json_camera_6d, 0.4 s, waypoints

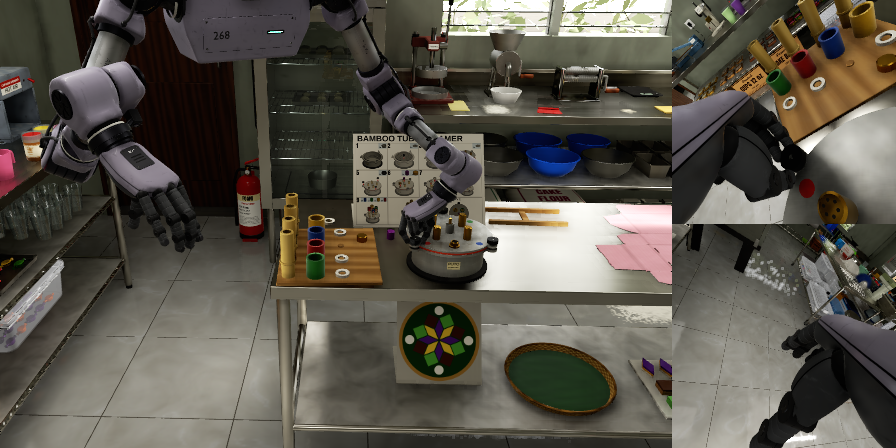R -266 8 900, 0 90 43, 89 19 -41, 96, tips 15 -12 123, 26 105 124, 5 106 125, -16 106 122, -40 102 103. L 209 40 1536, 0 91 42, 100 -4 9, 18, tips 9 -31 123, 22 -68 126, 5 -59 123, -12 -43 56, -28 -40 51. Base. Camera 806, 0 -90 -43
{"right": {"position": [-0.266, 0.008, 0.900], "rotation": [0.450, -0.380, 0.808, 0.893, 0.194, -0.406], "gripper": 0.096, "thumb": [0.015, -0.012, 0.123], "index": [0.026, 0.105, 0.124], "middle": [0.005, 0.106, 0.125], "ring": [-0.016, 0.106, 0.122], "little": [-0.040, 0.102, 0.103]}, "left": {"position": [0.209, 0.040, 1.536], "rotation": [-0.097, -0.417, 0.904, 0.995, -0.040, 0.088], "gripper": 0.018, "thumb": [0.009, -0.031, 0.123], "index": [0.022, -0.068, 0.126], "middle": [0.005, -0.059, 0.123], "ring": [-0.012, -0.043, 0.056], "little": [-0.028, -0.040, 0.051]}, "base": [0.000, 0.000, 0.000]}

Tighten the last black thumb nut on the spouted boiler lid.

{"right": {"position": [-0.266, 0.008, 0.901], "rotation": [0.450, -0.380, 0.808, 0.893, 0.194, -0.406], "gripper": 0.096, "thumb": [0.015, -0.012, 0.123], "index": [0.026, 0.105, 0.124], "middle": [0.005, 0.106, 0.125], "ring": [-0.016, 0.106, 0.122], "little": [-0.040, 0.102, 0.103]}, "left": {"position": [0.209, 0.037, 1.539], "rotation": [-0.244, -0.414, 0.877, 0.970, -0.106, 0.220], "gripper": 0.025, "thumb": [0.011, -0.025, 0.123], "index": [0.023, -0.073, 0.125], "middle": [0.005, -0.066, 0.123], "ring": [-0.012, -0.042, 0.058], "little": [-0.028, -0.040, 0.052]}, "base": [0.000, 0.000, 0.000]}
